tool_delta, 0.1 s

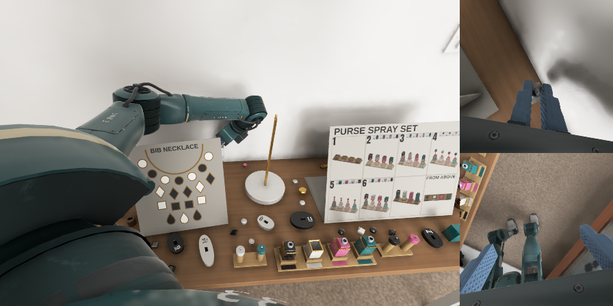R 410 212 10, 0 100 0, 74 0 -67, 110. L -33 485 597, -47 82 33, 57 0 82, 12. Base. Head 42 42. Camera 625, 0 67 74, 100 0 0

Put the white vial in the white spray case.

R500500500 L512502482497499503488 B500500500 E500500
